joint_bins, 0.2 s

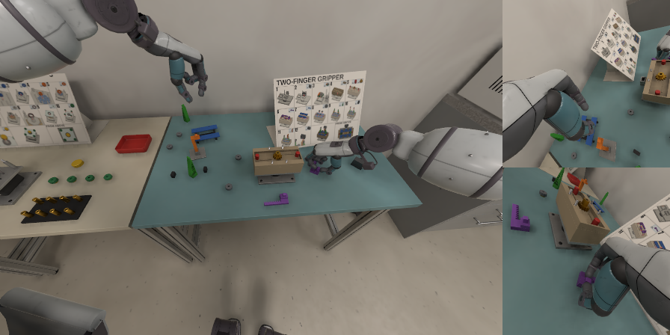R joints 101 58 -93 104 97 -40 -29, 684 -176 15, 2 5 -100, 40 92 5, 3, tips 24 40 134, 27 72 135, 9 54 88. L joints 126 70 -89 116 85 -64 23, 678 286 299, 0 0 -100, -90 44 0, 14, tips 21 -34 153, 23 -82 154, 8 -55 93. Torso joints 459. Base. Head 11 51. Camera 202 14 561, 62 12 -77, 18 -98 0

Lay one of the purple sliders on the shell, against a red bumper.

129 129 129 129 128 126 129 0 128 129 128 128 127 128 128 128 126 128 128 128 128 128 128 128 29 128 128 128 128 128 128 128 128 128 128 128 128 128 128 128
